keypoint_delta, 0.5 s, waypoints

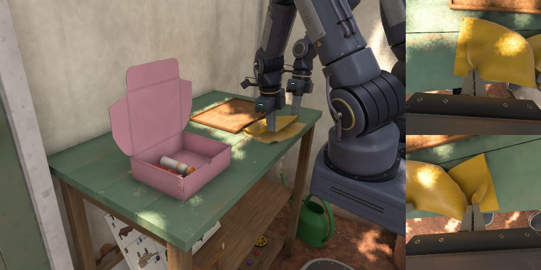R 341 371 1025, -8 98 -15, 66 17 73, 2. L 229 379 905, 15 98 10, 66 -17 74, 2. Base. Camera 427, 0 41 91, 100 0 0

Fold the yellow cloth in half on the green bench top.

R517524489494501509489500502 L512519491491500502496498509
